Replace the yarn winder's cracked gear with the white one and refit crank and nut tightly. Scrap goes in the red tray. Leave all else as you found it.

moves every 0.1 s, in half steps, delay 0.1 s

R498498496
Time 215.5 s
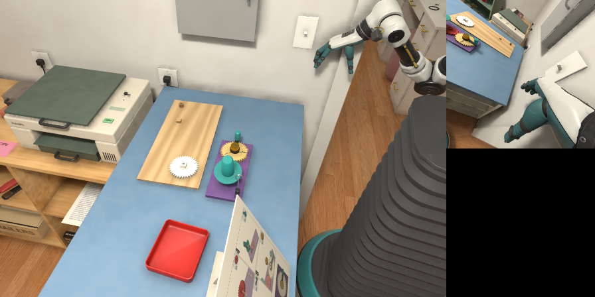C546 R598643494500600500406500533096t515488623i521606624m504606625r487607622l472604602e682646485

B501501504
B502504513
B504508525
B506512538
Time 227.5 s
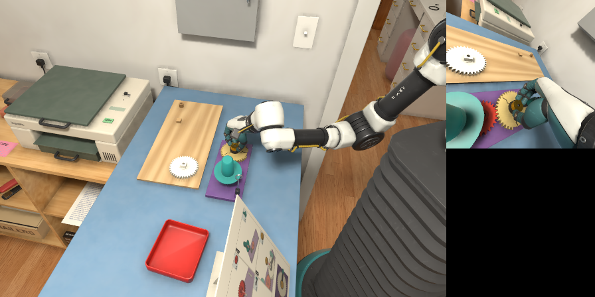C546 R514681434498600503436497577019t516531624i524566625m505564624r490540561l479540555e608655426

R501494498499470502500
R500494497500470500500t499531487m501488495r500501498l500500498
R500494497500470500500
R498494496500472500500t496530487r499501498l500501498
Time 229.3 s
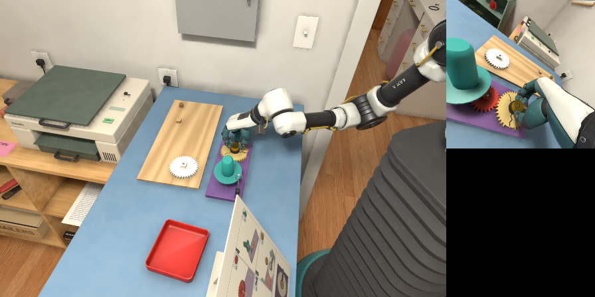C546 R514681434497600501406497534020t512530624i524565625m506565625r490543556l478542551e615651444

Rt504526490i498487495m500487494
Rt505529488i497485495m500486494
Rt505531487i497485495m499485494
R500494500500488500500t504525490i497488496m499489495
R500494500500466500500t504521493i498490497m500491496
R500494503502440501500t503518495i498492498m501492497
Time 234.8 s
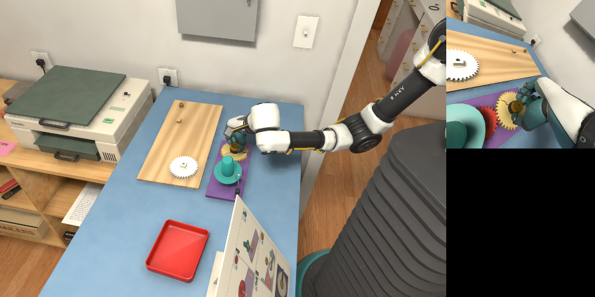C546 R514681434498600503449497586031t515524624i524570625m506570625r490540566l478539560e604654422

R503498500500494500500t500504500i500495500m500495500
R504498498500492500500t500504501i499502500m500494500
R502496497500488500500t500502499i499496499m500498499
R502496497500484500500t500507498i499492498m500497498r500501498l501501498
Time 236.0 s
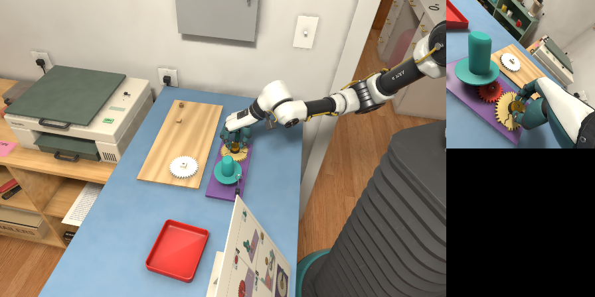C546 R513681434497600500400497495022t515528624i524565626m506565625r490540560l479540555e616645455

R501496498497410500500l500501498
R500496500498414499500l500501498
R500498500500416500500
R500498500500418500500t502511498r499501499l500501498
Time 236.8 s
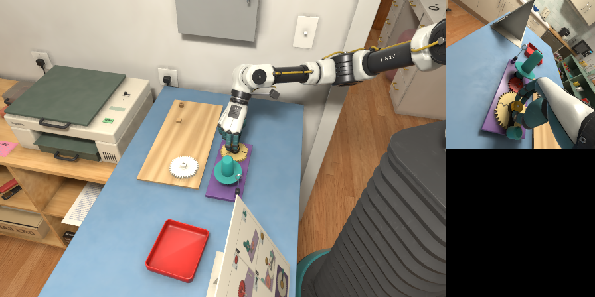C546 R513681434499600497471497405021t515528624i524564626m506565625r490542556l478542551e599629467

R500496497500402500500t501509498
R500496497501422498500t500510497
R501496498501450498500
hold
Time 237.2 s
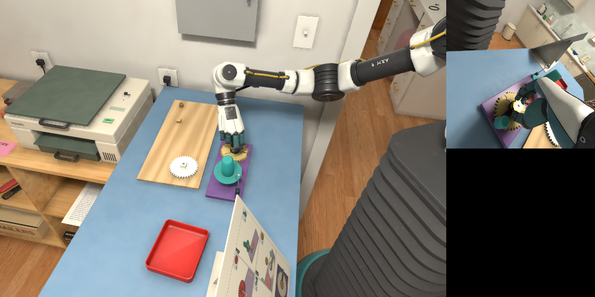C546 R513681434501600496531496405021t516528624i525564626m506564625r490543556l478542551e581630450

hold
R503496500502500501500t499509498i498492498m500497499
Rt499507498i499493498m500498499
hold
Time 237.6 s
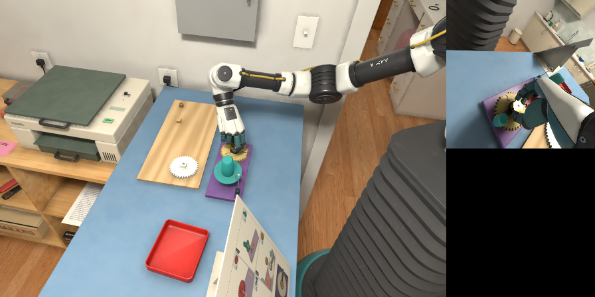C546 R513681434501600496535496407021t516528624i524564626m506564625r490543556l478542551e578630447

R501496498500504500500t499505499i499495499m500498500
R501496498500514500500t500502500i499499500m500499500
R502492501500534500500t500499500i500502500m500501500
R502486501502566501500t500497500i500503500m500503500
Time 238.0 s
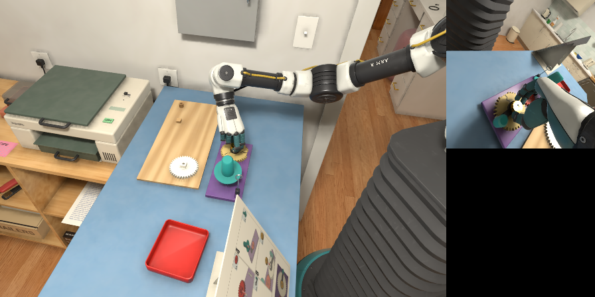C546 R513681434501600496529496405023t516527624i524565626m507565625r490543556l478542551e579630448

R503480502502592501500t500496500i500504500m500504500
R507482500500602500500t500497500
R507486497497600500500i499503500
R506492495497592500500m500501500r500499502l500499501
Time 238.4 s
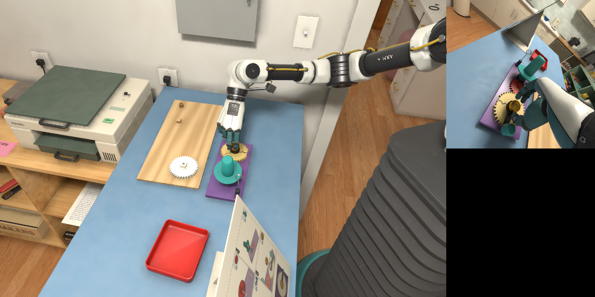C546 R513678435499600498469498405030t515524624i525569626m507569625r490543556l478542550e595629465

R503496495499586502500m500501500r500498506l501498505
R502498494499582502500i500500499r500498504l501498507
R502496494499580502500r500498507l501498506
R502496497499580502500l500500503
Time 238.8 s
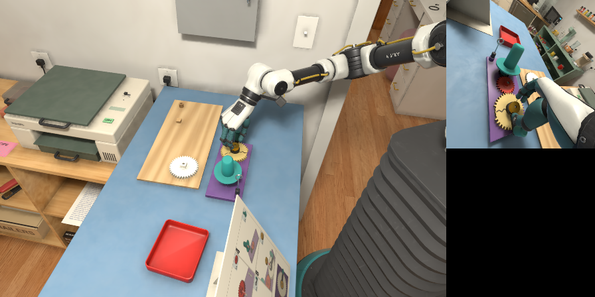C546 R513678434498600498421497438032t515524624i524571625m507570625r490541561l479540556e608626474

R502498497502586501500r500500505l500500502
R502500497502594501500r500500502
R501498496502602501500
R500498497501606498500l500499501
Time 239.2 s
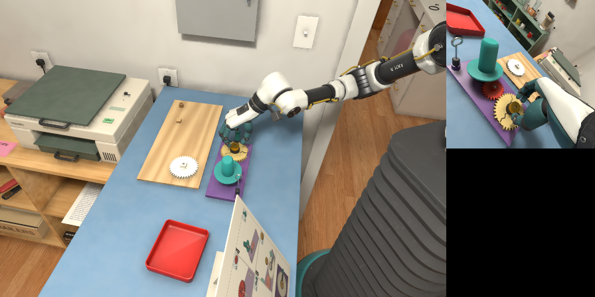C546 R514678434496600499400496494032t515524624i524571625m507570625r490540566l478540559e615638465

R501500496501610498500
R501504496501610498500
R502508494502600497500l501500500
R501514496502580497500
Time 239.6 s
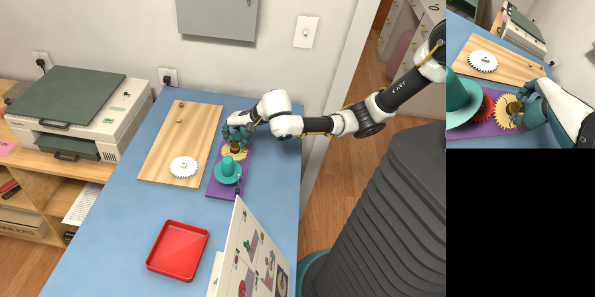C546 R514678434496600501423497564032t515524624i524571625m507570625r490540566l478539560e612653436

R501516496504554498500
R502510497503528500500
hold
hold
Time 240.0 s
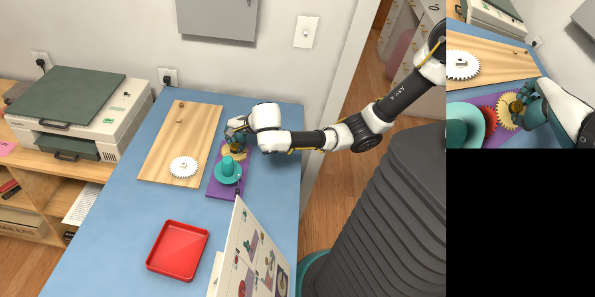C546 R513681434498600503448496585032t515524624i524571625m507570625r490540566l479539559e605654423

hold
R501498498500498500500t500510500i500490500m500495500
R501498498500496500500
R501498498500494500500t500504500i500496500m500495500
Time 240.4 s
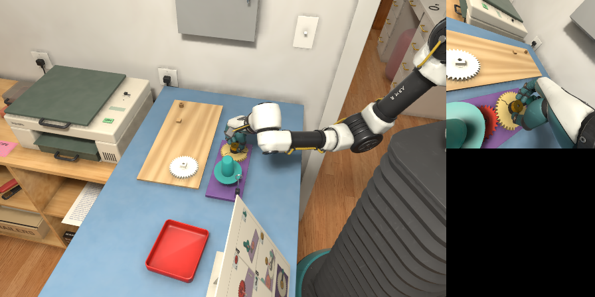C546 R513681434497600503447496585025t515527624i524567625m507568625r490540566l479539559e605654422

R501498498501492498500i499498500m500499500
R503498500501488498500t500506498i499496499m500498499
R503498500500484500500t500511497i499493498m500496498r500500497l500500497
R503498500500468500500t500510497i499494498
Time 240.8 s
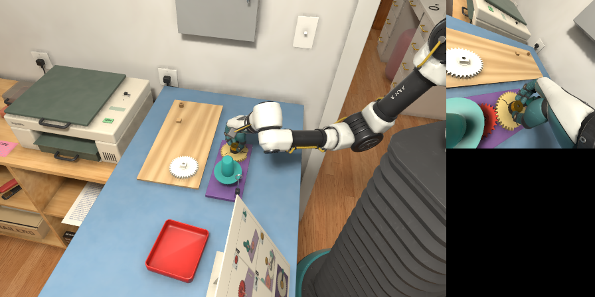C546 R513681434498600503441496581023t516528624i524566626m507566625r490540566l479539559e606655424

R503496500500448500500t500509498r500500497l501500497
R502496501500420500500t500510498r500500497l501501497
R502496501500398500500
R502496501499388502500t500511497i499494499r500500497l500500498
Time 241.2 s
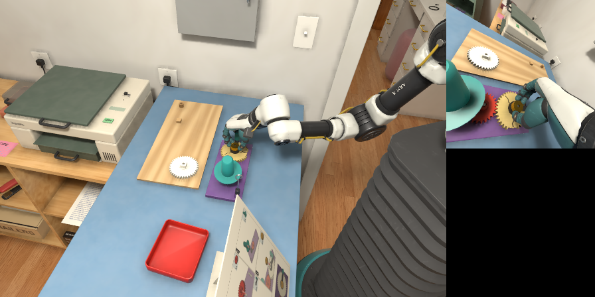C546 R513681434497600502413497550022t516528624i524565625m507565625r490540561l479540555e612654434

R500496500499388502500t500513496i499493498m499495498r500500497l500500498
R500496500499396502500l500500498
R498496499498404499500i499492498r500501498l500501498
R498496499498410499500t499512497m500495499r500501498
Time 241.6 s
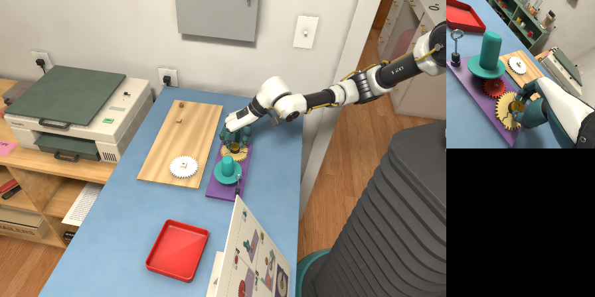C546 R514681434496600500401497486021t516529624i524566625m506565625r490540559l479540553e616641462

R498496499500414500500
R498498499499416502500
R498498499498414499500r499501499l500501499
R497498500498412499500
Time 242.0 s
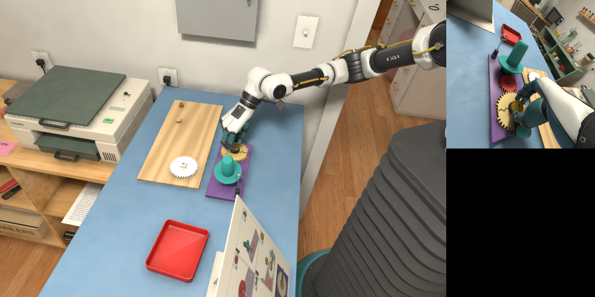C546 R513681434497600499427497432021t515529624i524565625m506565625r490541557l479541552e608629472

R498498499498410499500
R498498499500402500500r500502499
R497498498500394500500
R498496496498404499500
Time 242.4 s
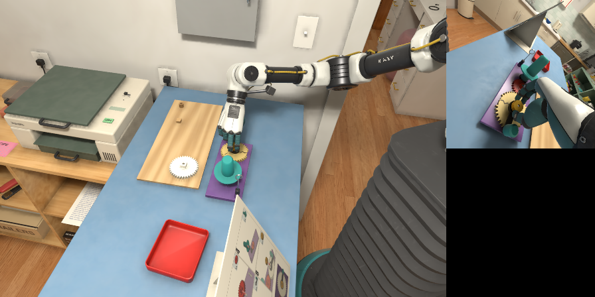C546 R513681435499600497490497401021t516529624i524566626m506565625r490542556l478542551e594630463

R501496496498426499500
R501496496501458498500
hold
hold
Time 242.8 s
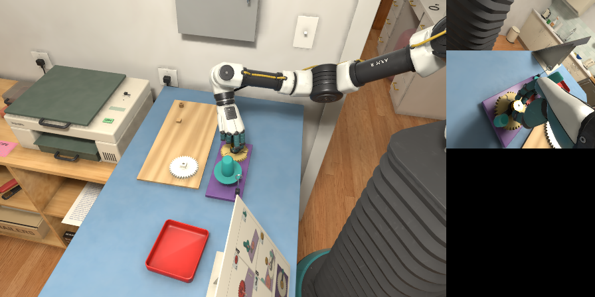C546 R513681434501600496533496406021t516529624i524566626m506565625r490543556l478542551e579630449

hold
R502496497500514500500t499507498i499496499m500498499
R502494497500532500500t500501500i500499500m500499500
R503486500500562500500t500498500i500502500m500502500
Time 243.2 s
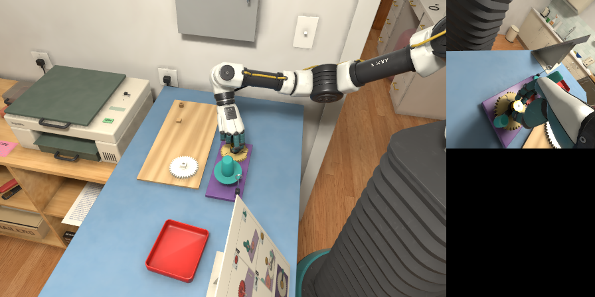C546 R513681434501600497530496405021t516529624i524565626m506565625r490543556l478542551e580630449

R502480501500588500500t501497500i500505500m500504500
R504480501500598500500t500496500i500505500m500505500
R506486499499598502500r500499501l500500501
R505492496499592502500i500501500r500498504l500499504
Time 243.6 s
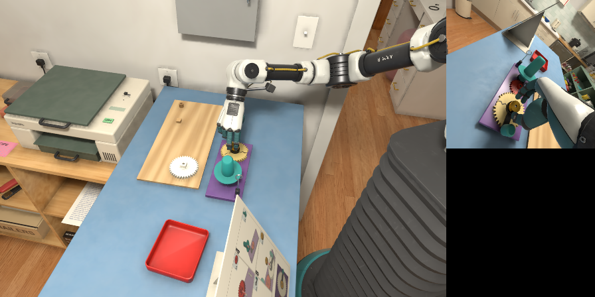C546 R513678435500600498470497405030t516525625i525570626m506569625r490543556l478542551e594629464

R505494496499586502500i499500500l500499503
R502496497499582502500r500499507l501498505
R501496496499580502500r500499505l500499503
R501498496499582502500t499500500r500499504l500500503
